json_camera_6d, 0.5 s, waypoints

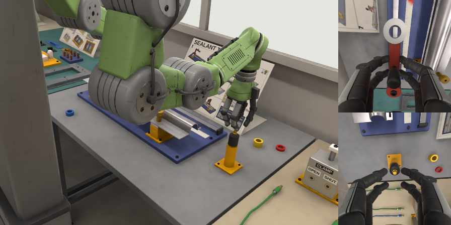R 213 31 1022, -5 87 48, 76 -28 59, 28, tips 18 -22 147, 18 22 147, -18 22 147, -18 -22 147. L -104 -235 1445, -5 86 50, -73 31 -61, 15, tips 18 15 147, 18 -16 147, -18 -16 146, -18 15 146. Base. Camera 693, 5 -87 -49
{"right": {"position": [0.213, 0.031, 1.022], "rotation": [-0.654, -0.396, 0.645, 0.755, -0.282, 0.592], "gripper": 0.028, "thumb": [0.018, -0.022, 0.147], "index": [0.018, 0.022, 0.147], "middle": [-0.018, 0.022, 0.147], "ring": [-0.018, -0.022, 0.147]}, "left": {"position": [-0.104, -0.235, 1.445], "rotation": [0.683, 0.394, -0.615, -0.729, 0.315, -0.608], "gripper": 0.015, "thumb": [0.018, 0.015, 0.147], "index": [0.018, -0.016, 0.147], "middle": [-0.018, -0.016, 0.146], "ring": [-0.018, 0.015, 0.146]}, "base": [0.000, 0.000, 0.000]}

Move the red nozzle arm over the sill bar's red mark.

{"right": {"position": [0.214, 0.032, 1.021], "rotation": [-0.654, -0.397, 0.644, 0.755, -0.283, 0.592], "gripper": 0.028, "thumb": [0.018, -0.022, 0.147], "index": [0.018, 0.022, 0.147], "middle": [-0.018, 0.022, 0.147], "ring": [-0.018, -0.022, 0.147]}, "left": {"position": [0.029, -0.158, 1.328], "rotation": [0.684, 0.390, -0.617, -0.728, 0.314, -0.609], "gripper": 0.001, "thumb": [0.018, -0.012, 0.133], "index": [0.018, 0.021, 0.126], "middle": [-0.018, 0.019, 0.126], "ring": [-0.018, -0.020, 0.126]}, "base": [0.000, 0.000, -0.001]}
